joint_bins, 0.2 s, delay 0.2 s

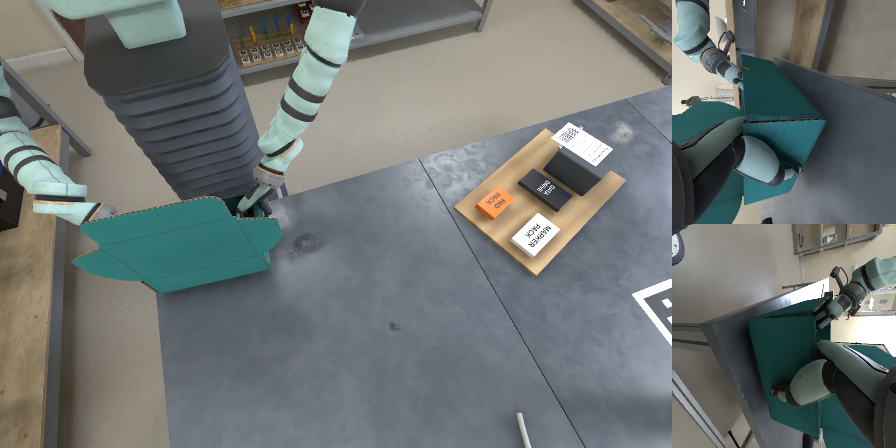R joints 15 25 -28 91 64 -53 -69, 468 -129 801, 60 -1 -80, -2 100 -3, 5, tips 12 33 104, 18 51 104, 3 49 104. L joints 74 39 -123 90 127 31 -100, 477 100 799, 62 2 -78, -4 100 -1, 6, tips 16 -28 104, 22 -43 105, 3 -49 103. Torso joints 327. Base. Camera 865 159 1483, -46 14 -88, 32 95 -2

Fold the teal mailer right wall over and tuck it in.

128 129 128 128 130 129 126 0 128 128 128 128 128 128 128 128 128 129 126 127 128 131 129 126 0 128 128 128 128 128 128 128 128 128 128 134 164 128
